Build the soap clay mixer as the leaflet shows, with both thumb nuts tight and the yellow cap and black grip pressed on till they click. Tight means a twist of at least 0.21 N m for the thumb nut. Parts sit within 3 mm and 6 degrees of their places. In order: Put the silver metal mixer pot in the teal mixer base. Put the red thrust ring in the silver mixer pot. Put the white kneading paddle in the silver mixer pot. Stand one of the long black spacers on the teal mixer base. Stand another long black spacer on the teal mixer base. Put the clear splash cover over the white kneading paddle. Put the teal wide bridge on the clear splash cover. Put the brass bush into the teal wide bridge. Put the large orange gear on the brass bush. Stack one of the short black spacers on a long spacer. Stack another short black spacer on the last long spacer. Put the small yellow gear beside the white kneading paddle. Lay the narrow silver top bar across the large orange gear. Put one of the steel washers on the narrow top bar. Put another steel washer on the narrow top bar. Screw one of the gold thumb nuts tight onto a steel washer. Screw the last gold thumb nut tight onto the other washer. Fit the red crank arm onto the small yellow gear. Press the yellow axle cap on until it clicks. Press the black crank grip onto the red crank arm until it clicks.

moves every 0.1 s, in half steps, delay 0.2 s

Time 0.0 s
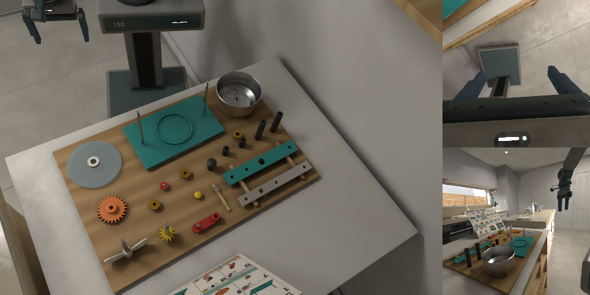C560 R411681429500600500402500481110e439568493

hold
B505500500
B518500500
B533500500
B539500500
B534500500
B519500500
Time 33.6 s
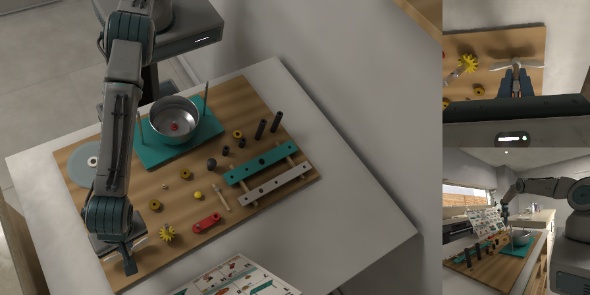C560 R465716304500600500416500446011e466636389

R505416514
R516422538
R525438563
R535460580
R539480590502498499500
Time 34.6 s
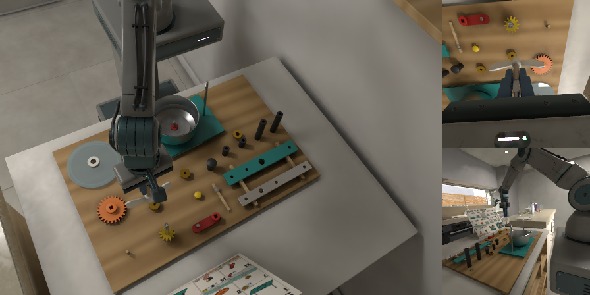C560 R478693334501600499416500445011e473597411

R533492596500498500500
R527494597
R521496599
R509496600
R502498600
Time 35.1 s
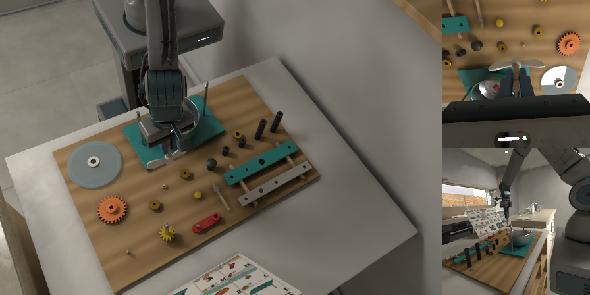C560 R487691360501600499417500444011e475582429

R498498600
R497500599
R496506594
R498516586
R498532557
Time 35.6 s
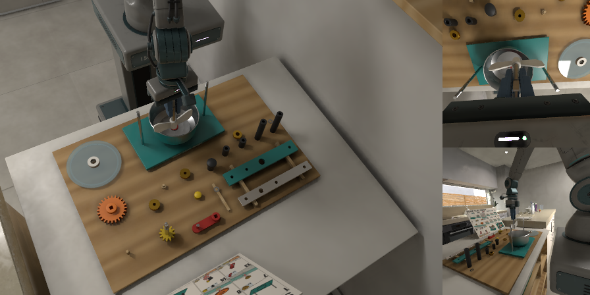C560 R487691387501600499417500444011e473572448

R498544526
R499540506
R500524500
R501510502
hold
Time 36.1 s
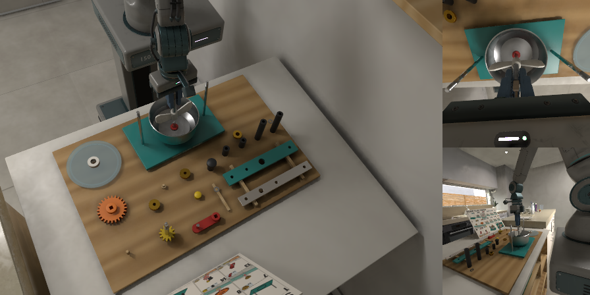C560 R487700397501600500417501444011e473572450

R500500500
hold
hold
R500500500
R500504500
R498508501
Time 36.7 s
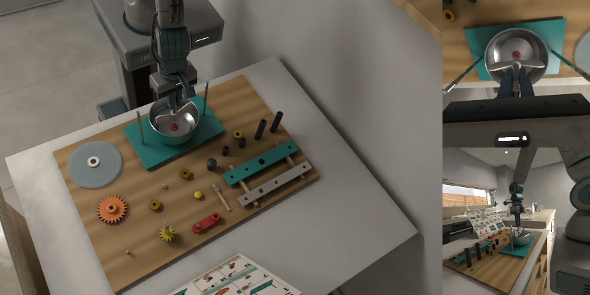C560 R487701397501600500417500444011e473572449

R498510501
R499510498
R499510498
R500510500
R500510500
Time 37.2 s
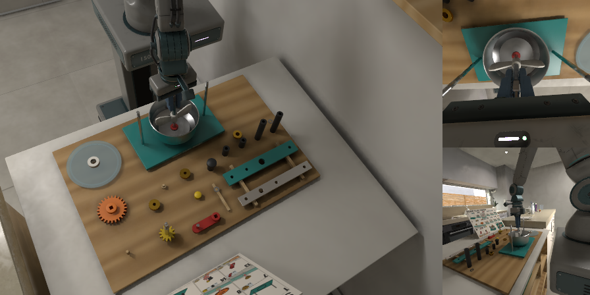C560 R487703397501600500417500444011e474573447

R500510500
R500510500
R500508500
R500508500
R500510500
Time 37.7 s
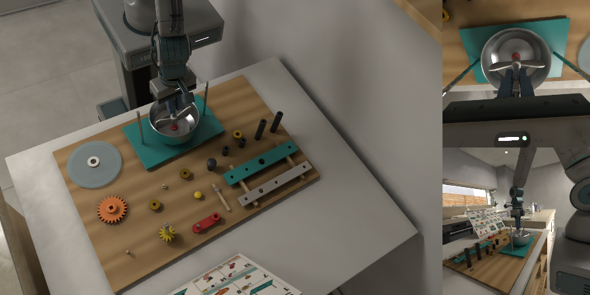C560 R487706397501600499417500444011e475574445

R500512500
R500510500
R500510500
R500510500
R500510500
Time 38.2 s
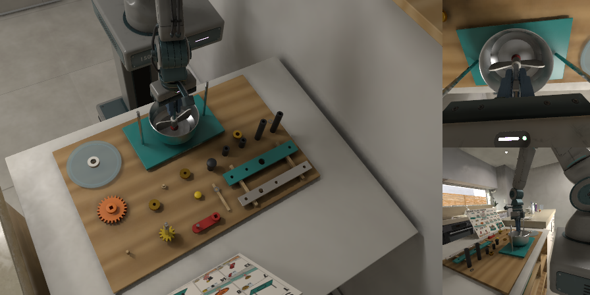C560 R487709397501600500417500444011e475575442

R500508500
R500508500
hold
hold
R498500501
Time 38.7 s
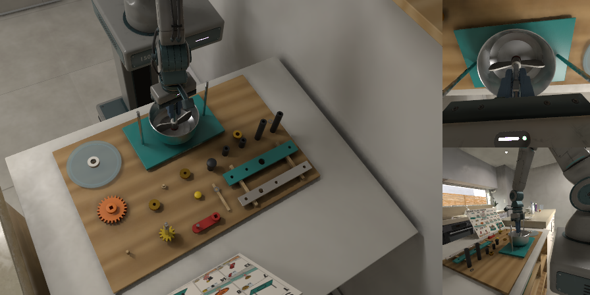C560 R487712397501600500417500444011e476576440

hold
R500500500
hold
R500500500500498500517
hold
R500500500500500500500
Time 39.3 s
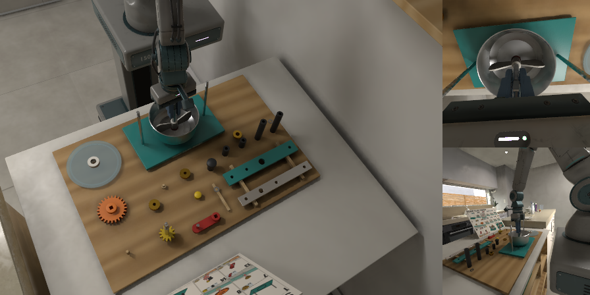C560 R487712397501600500417500444011e476577439

hold
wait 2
R500492500
R500482500
R500466500
R500450500
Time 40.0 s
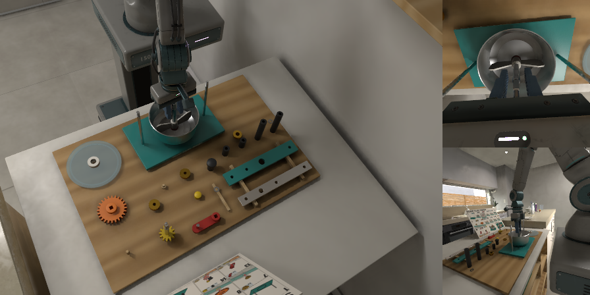C560 R487711397501600500417500444028e476576440

R500430500
R502418499
R517416500
R539426500501500502504
R568456497
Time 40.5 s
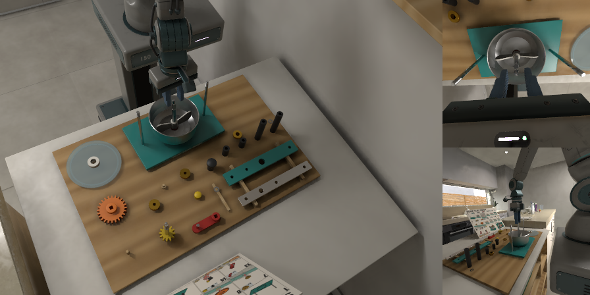C560 R487694397501600499417500444028e472571453

R590484497
R600500498
R601502499
R601502499
R601502499
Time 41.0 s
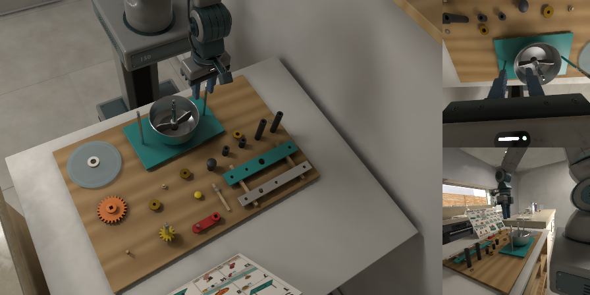C560 R508685397500600500417500444032e475570457

R598500499
R598502499501500497504
R597510500
R591522499
R578546498500500500497e563536475
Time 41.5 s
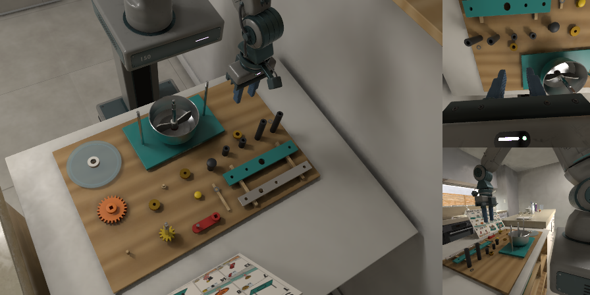C560 R535686397501600500417501444036e487575450

R559570499500500500496
R535584498
R514586500
R503574501
R501558502
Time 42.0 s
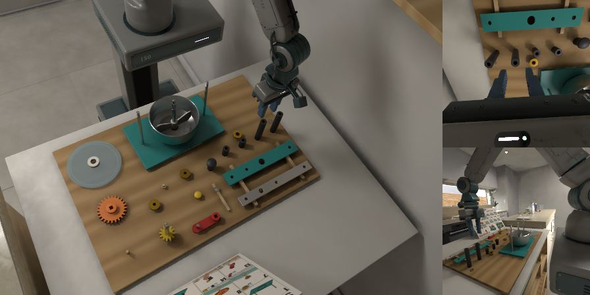C560 R551702396500600501417500444032e503585442

R500538500
R500524500
hold
hold
R498500501
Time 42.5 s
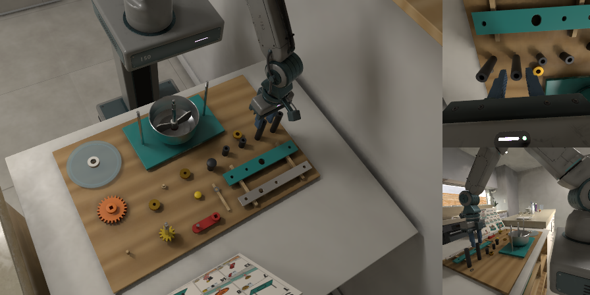C560 R552714396500600500417501444032e508591437

hold
R500500500500500500468
hold
hold
hold
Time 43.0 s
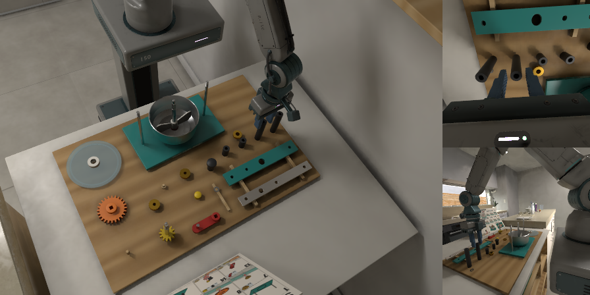C560 R552715396501600500417501444020e508591437

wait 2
R499492498
R499480498
R500462500
R500444500
R500424500
R500410500
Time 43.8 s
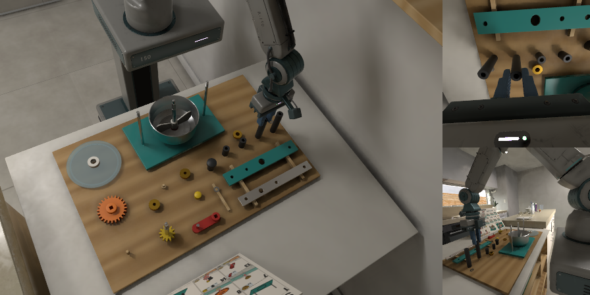C560 R552710396501600500417501444019e507589438

R500400500
R497396499
R491396501
R483400504
R466410514
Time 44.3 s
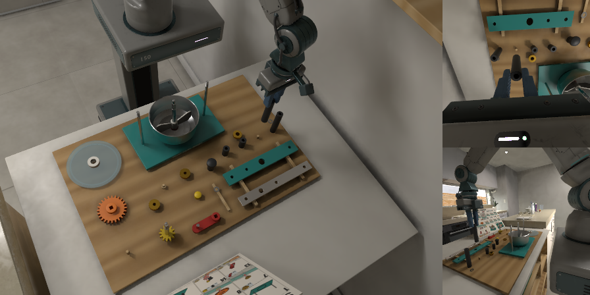C560 R551686396501600500417501444019e497580447

R446422520
R424444527
R412466530
R404484533
R403494534
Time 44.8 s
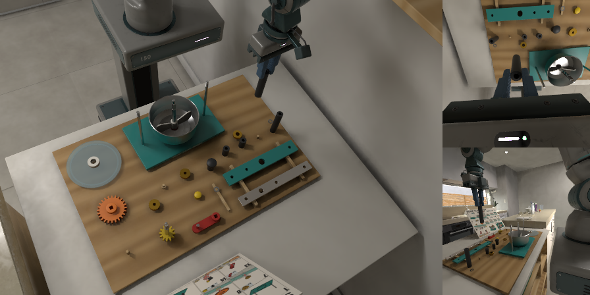C560 R540664400501600500417501444019e483571459

R405498535
R410502532
R430516525
R455528516
R480530506
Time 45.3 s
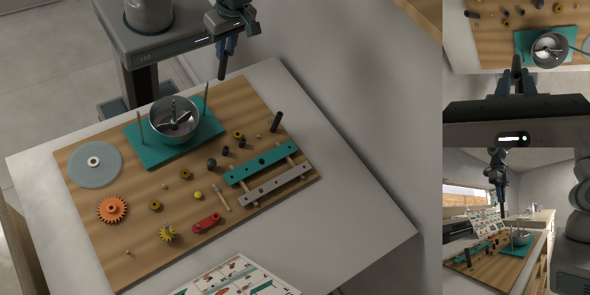C560 R514662410501600500417501444019e467566474

R494522502
R500512500
R500504500
hold
hold
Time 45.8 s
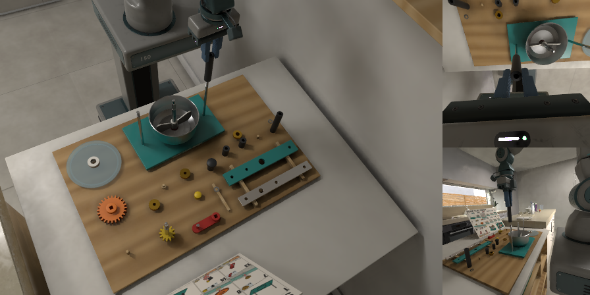C560 R508668412500600500417501444019e465566475

R500502500
R500504500
R500506500
R500508500
R498510501
R498510501
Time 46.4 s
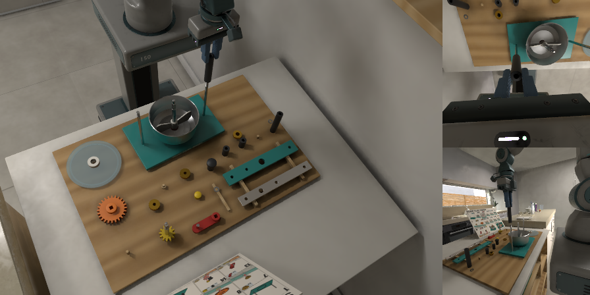C560 R508668412500600500417501444019e466566475

R498510501
R500510500
R500510500
R500510500
R500508500
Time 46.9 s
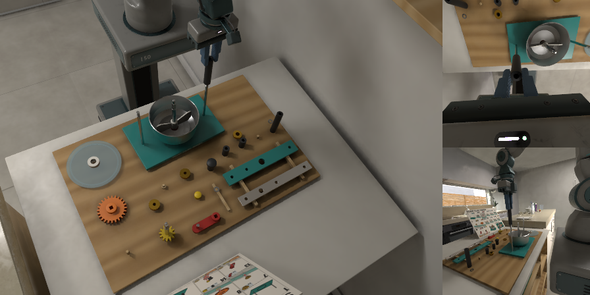C560 R508671412501600500417501444019e466566474

R500506500
R500504500
hold
hold
R500506500
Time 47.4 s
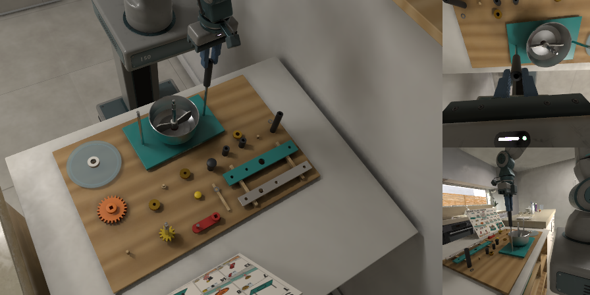C560 R508673412501600500417501444019e467566473

R500512500
R500522500
R500532500
R500540500
R500544500
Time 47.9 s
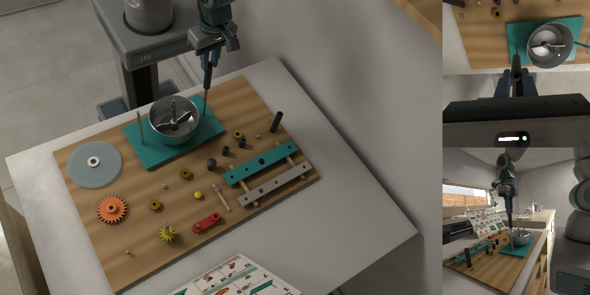C560 R508677412500600500417501444019e468567471

R500546500
R500546500
R500546500
R498548501
R500548500
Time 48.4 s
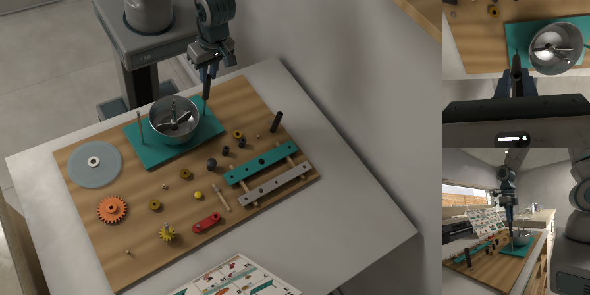C560 R508689412500600500417501444019e474568464

R500546500
R500546500
R500544500
R500540500
R500536500
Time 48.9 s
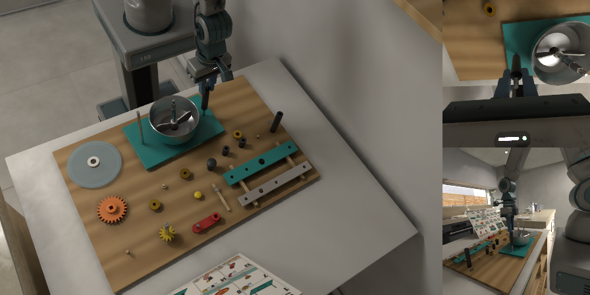C560 R508702412500600500417501444019e480571455

R500526500
R500516500
hold
hold
hold
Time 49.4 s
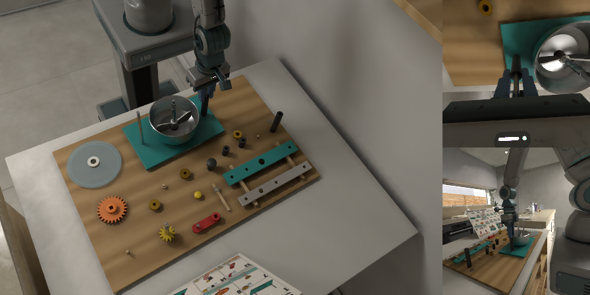C560 R508710412500600500417501444019e485575449

R500500500
R500504500
R500506500
R500506500
R500506500
R500506500
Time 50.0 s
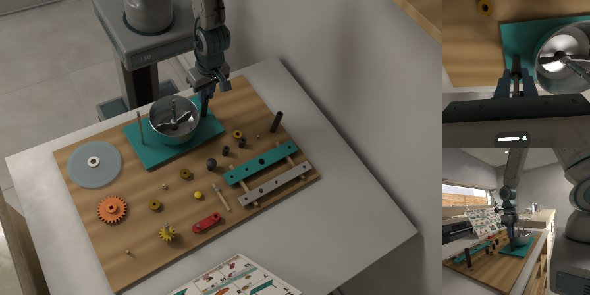C560 R508710412500600500417501444019e486575448

R500504500
R500500500
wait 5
R500500500500500500515
R500500500500498500513
hold
